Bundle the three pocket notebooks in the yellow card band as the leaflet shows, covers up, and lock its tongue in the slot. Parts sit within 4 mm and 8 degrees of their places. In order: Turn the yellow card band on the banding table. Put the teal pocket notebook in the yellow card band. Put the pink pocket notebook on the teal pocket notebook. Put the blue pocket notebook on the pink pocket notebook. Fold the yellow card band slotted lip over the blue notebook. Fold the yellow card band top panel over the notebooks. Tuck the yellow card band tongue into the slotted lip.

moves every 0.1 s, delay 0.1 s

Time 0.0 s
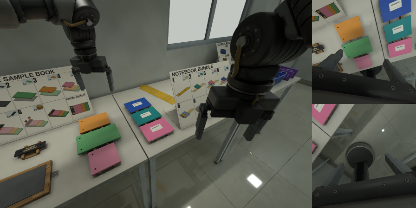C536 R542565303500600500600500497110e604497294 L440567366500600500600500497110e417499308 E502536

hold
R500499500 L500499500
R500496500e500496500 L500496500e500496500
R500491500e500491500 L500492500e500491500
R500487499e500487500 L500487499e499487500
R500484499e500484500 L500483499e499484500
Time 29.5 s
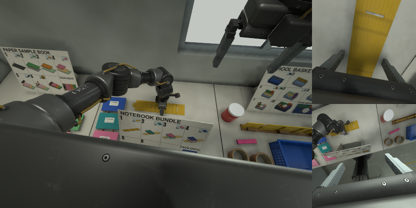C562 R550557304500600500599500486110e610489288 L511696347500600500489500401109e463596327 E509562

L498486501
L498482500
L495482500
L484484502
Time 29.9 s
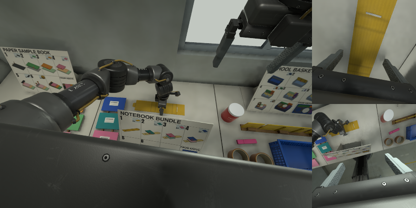C562 R550557304500600500599500486110e610489288 L510691347500600500489500401110e460594329 E509562

L472485503
L465485503
L464486502
L464491502
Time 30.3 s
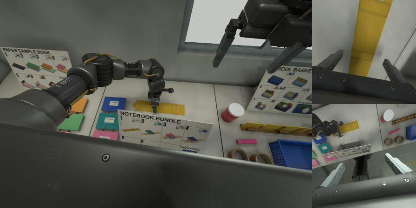C562 R550557304500600500599500486110e611489288 L498684348500600500489500401110e447590333 E509562

L463496501e464494504
L461499500e463494502
L460499500500499500500
L460499501
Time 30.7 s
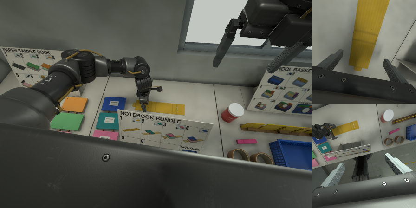C562 R550556304500600500599500486110e610489288 L482682348500600500489500401110e431588334 E509562

L460499502
L460499502
L460499502
L460499501499499500500
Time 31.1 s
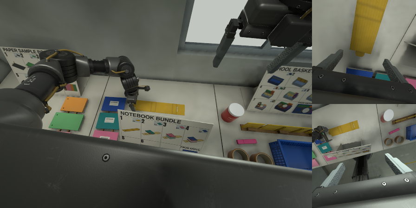C562 R550556304500600500599500486110e611489288 L466682349500600501490501400110e416586332 E509562

L459499500
L459500492500499500500
L458501484
L458501481500499500500e461493482
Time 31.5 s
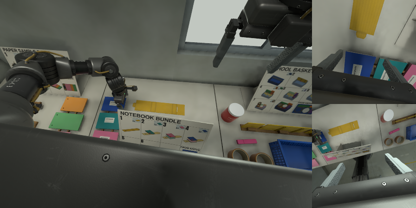C562 R550557304500600500599500486110e611489288 L448682347500600500491500400110e400584328 E509562

L460500481500498500500
L467502473
L474504463500499500500
L477504457500498500500
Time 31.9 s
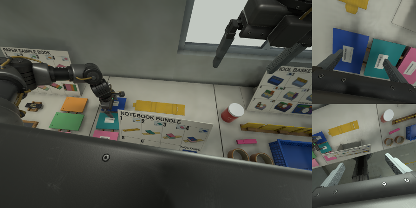C562 R550557304500600500599500486110e611489288 L433683337500600500493500400110e385583320 E509562

L480504459
L488507472
L495511487
L500514494
